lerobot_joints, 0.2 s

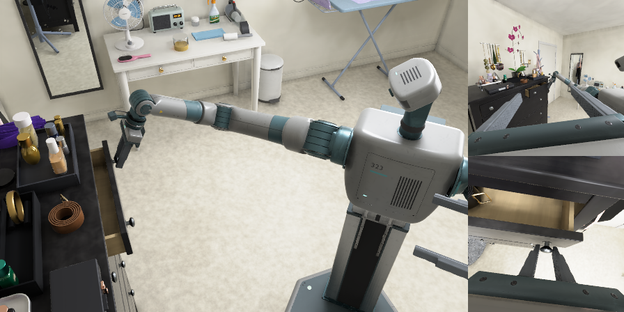R joints -46 65 82 87 -118 94 10, 280 -918 41, 31 -34 -89, -71 -70 1, 33. L joints 68 34 -16 116 -56 68 -2, 457 70 397, -13 -99 -7, -98 12 15, 128. Torso joints 847. Camera 1119 -62 1085, -67 -31 -67, -42 91 0
{"right_j1.pos": -46.3, "right_j2.pos": 65.0, "right_j3.pos": 82.4, "right_j4.pos": 87.0, "right_j5.pos": -118.3, "right_j6.pos": 93.6, "right_j7.pos": 10.4, "right_grip.pos": 25, "left_j1.pos": 68.2, "left_j2.pos": 33.8, "left_j3.pos": -16.5, "left_j4.pos": 115.7, "left_j5.pos": -56.1, "left_j6.pos": 68.1, "left_j7.pos": -2.3, "left_grip.pos": 100, "t1.pos": 847.0}

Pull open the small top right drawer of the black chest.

{"right_j1.pos": -48.3, "right_j2.pos": 59.1, "right_j3.pos": 87.4, "right_j4.pos": 96.5, "right_j5.pos": -116.6, "right_j6.pos": 98.4, "right_j7.pos": 12.0, "right_grip.pos": 0, "left_j1.pos": 68.2, "left_j2.pos": 33.8, "left_j3.pos": -16.4, "left_j4.pos": 115.7, "left_j5.pos": -56.1, "left_j6.pos": 68.1, "left_j7.pos": -2.4, "left_grip.pos": 100, "t1.pos": 846.8}
